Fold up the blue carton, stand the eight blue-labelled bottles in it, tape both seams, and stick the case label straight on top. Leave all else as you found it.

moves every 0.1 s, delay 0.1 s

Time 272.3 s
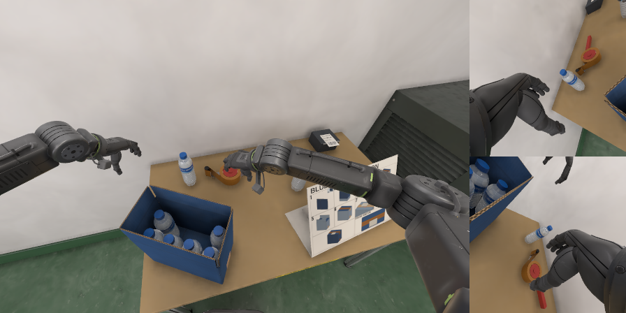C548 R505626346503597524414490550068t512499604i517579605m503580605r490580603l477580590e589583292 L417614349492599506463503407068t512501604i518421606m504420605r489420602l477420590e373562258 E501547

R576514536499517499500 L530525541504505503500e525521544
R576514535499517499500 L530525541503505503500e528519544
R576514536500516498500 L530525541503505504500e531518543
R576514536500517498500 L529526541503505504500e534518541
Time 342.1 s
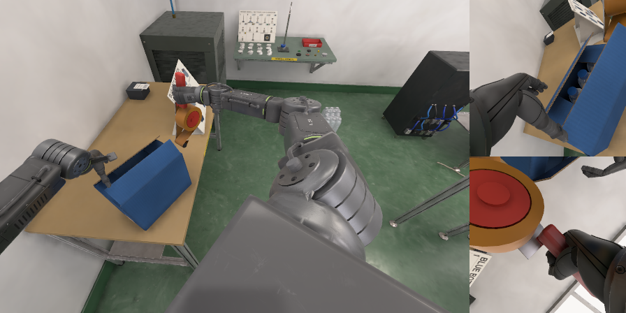C551 R443604417447511584416506446000t501541593i517532574m505528566r493523567l483528573e541579345 L400622333499600500551501414081t512511603i517412604m503410605r490410602l476413586e407571236 E445550

hold
R501498495
hold
hold
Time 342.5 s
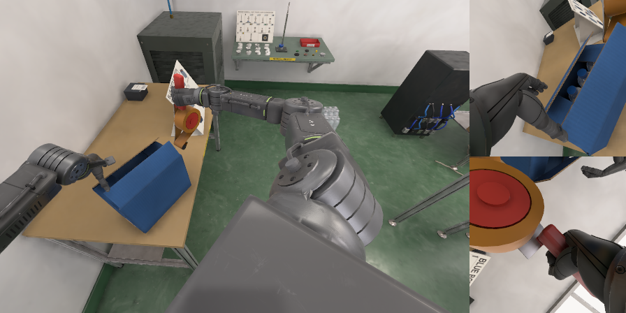C551 R442604415445511583417506445000t501541593i517532574m505528566r493523567l483528573e542579344 L400622330500600500552500414081t512511603i517412604m503410605r490410602l476413586e405571233 E445550

L500499498
hold
hold
hold
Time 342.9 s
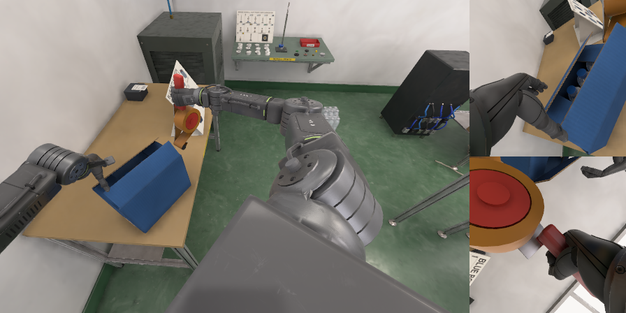C551 R442604415445511583417506445000t501541593i517532574m505528566r493523567l483528573e541579345 L400622330500600500552500414081t512511603i517412604m503410605r490410602l476413586e405571234 E445550

L501500498t500498501i500501500m500501500l500501501
L500509498t500489501i500506501m500506500r500506500l500505503
L499518498t500484501i500511500m500512500r500512500l500509504
L499519498t500489500i500508499m500512500r500511500l501509504
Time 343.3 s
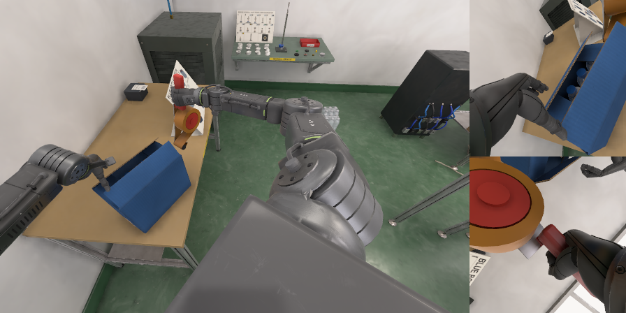C551 R442604415445511583417506445000t501541593i517532574m505528566r493523567l483528573e541579345 L400623330500600500552500414077t512506604i517418606m503414605r490414602l476416588e405572234 E445550

L499515498t500494500i500506498m500506500r500509500l500502501
L500509498t500497500i500501499m500505500l500503501
L501507497t499487499i500514500m500512500r500517500l500511502
L501506498t501492499i500505500m500502500r500501500l500505501
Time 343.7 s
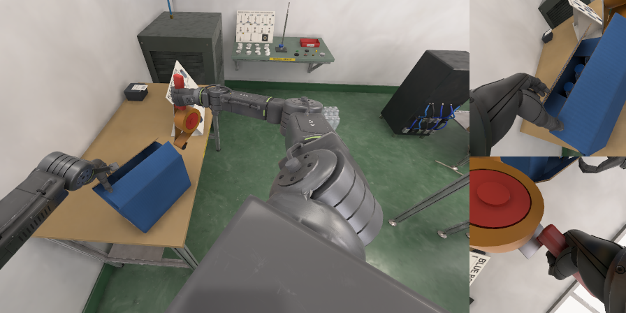C551 R442604415445511583417506445000t501541593i517532574m505528566r493523567l483528573e541579345 L399628330500600500551500414059t512496605i517425605m503425605r490426602l477424591e406574234 E445550

L500506498t502502501i500504500r500502500l500502500
L500506498t502500501i500508500m500503500r500499499l500501499
L500506498t501496500r500508499l500508500
L501507498t499493499i500506500r500508500l500508500
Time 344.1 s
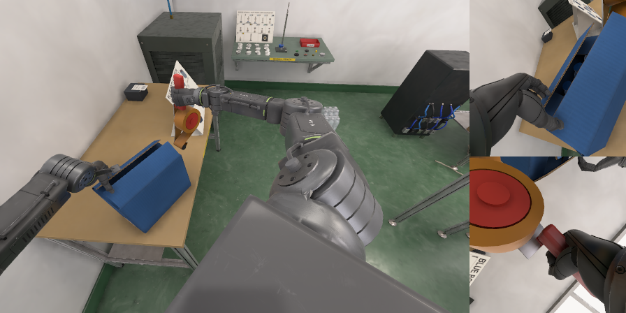C551 R442604415445511583417506445000t501541593i517532574m505528566r493523567l483528573e541579345 L399630330500600500552500414051t513495606i517433605m503430605r490431602l477430592e407575234 E445550

L501509498t500495499i500505499
L501510498m500502499r500503500l500503500
L501511498t502495500i500506500m500504500r500504500l500503500
L500512498t502495500m500504500r500504500l500504500
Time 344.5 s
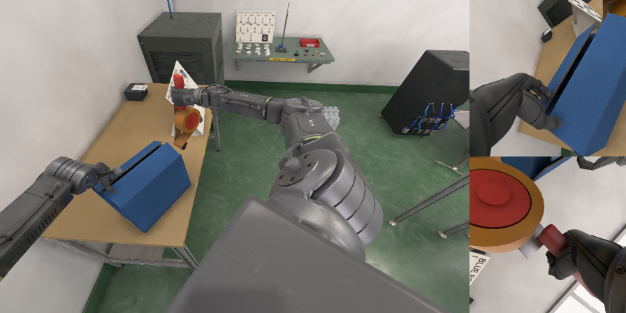C551 R442604415445511583417506445000t501541593i517532574m505528566r493523567l483528573e541579345 L399632330500600500551500414042t511491605i518438605m504434605r490439602l477438592e407577235 E445550

L500512498t502497500i500503500m500502500
L500512497t501500500i500489500m500491500r500485500l500485500
L500513497t501502500
L500513497t501503500i500489500
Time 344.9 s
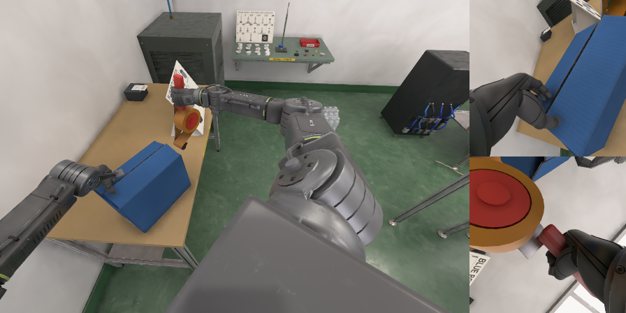C551 R442604415445511583417506445000t501541593i517532574m505528566r493523567l483528573e541579345 L399635330500600500551500414042t511489604i518436605m504432605r490434603l476431593e408578235 E445550

L500514498t501503500i500494500
L500514498t501503500
L500513498
L500511498t502504500
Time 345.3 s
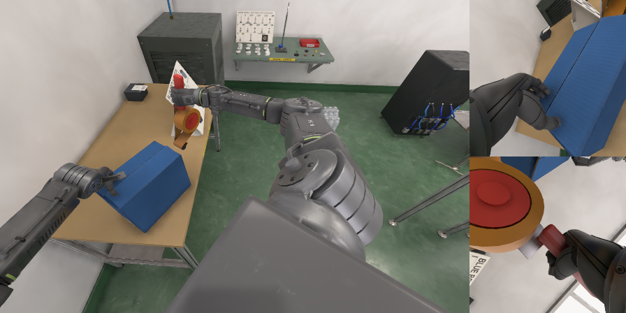C551 R442604415445511583417506445000t501541593i517532574m505528566r493523567l483528573e541580345 L399638331500600500551500414048t511489604i518430605m503427605r490426602l476425592e409580236 E445550

hold
Lm500499500
hold
hold
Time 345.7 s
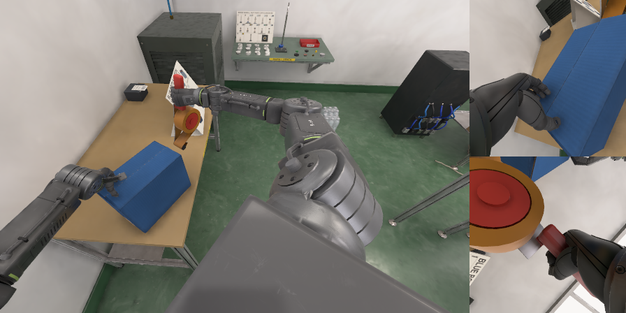C551 R442604415445511583417506445000t501541593i517532574m505528566r493523567l483528573e541580345 L399639331500600500551500414048t511489604i518430605m504428605r490426602l476425592e409580236 E445550

R494502491499500500500
R488506483498500500500
R484508477497499500500
R484507477
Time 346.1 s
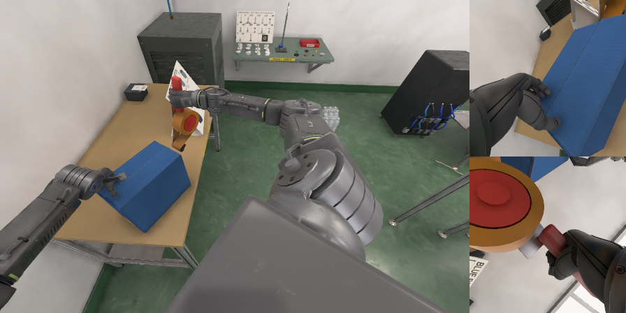C551 R439605412445511583417505444000t501541593i517532574m505528566r493523567l483528573e540580345 L399639331500600500551500414048t511490604i518430605m504427605r490426602l476425592e409580236 E445550

R486503479
R487500481 Lt502505501
R489498482499500499500
R490497483
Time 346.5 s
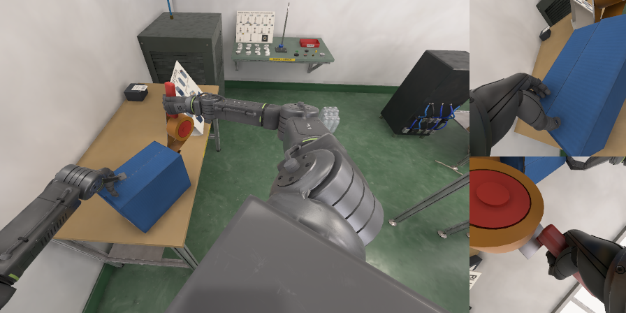C551 R435607406445512582417505444000t501541593i517532574m505528566r493523567l483528573e540583344 L399639331500600500551500414048t511490604i518430605m504427605r490426602l476425592e409580236 E445550

R492497486
hold
hold
hold
